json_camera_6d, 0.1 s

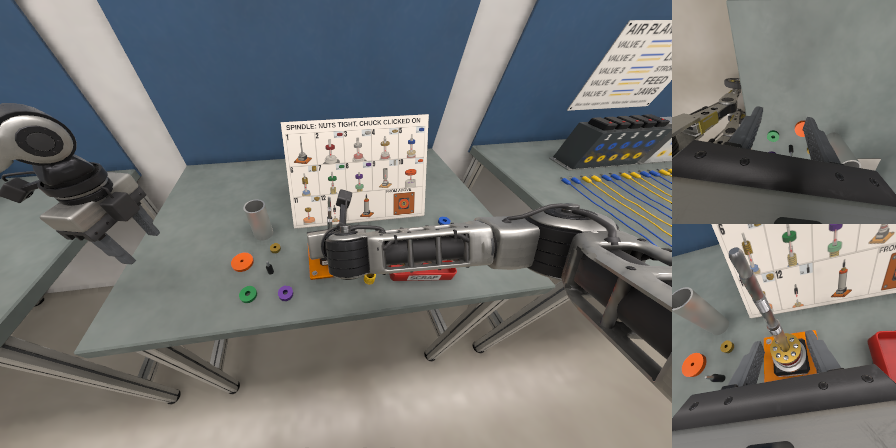R -14 25 538, -15 -10 98, 98 -14 14, 60. L -371 36 422, 0 69 72, 10 -72 69, 58. Base. Head 0 46. Camera 509, 0 -70 -72
{"right": {"position": [-0.014, 0.025, 0.538], "rotation": [-0.129, -0.985, -0.118, 0.980, -0.144, 0.136], "gripper": 0.060}, "left": {"position": [-0.371, 0.036, 0.422], "rotation": [-0.995, -0.074, 0.068, 0.101, -0.715, 0.692], "gripper": 0.058}, "base": [0.000, 0.000, 0.000], "head": [-0.001, 0.802]}

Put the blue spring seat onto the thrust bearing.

{"right": {"position": [-0.012, 0.029, 0.525], "rotation": [-0.123, -0.985, -0.117, 0.982, -0.138, 0.130], "gripper": 0.060}, "left": {"position": [-0.371, 0.037, 0.422], "rotation": [-0.995, -0.074, 0.068, 0.101, -0.715, 0.692], "gripper": 0.058}, "base": [0.000, 0.000, 0.000], "head": [-0.002, 0.801]}
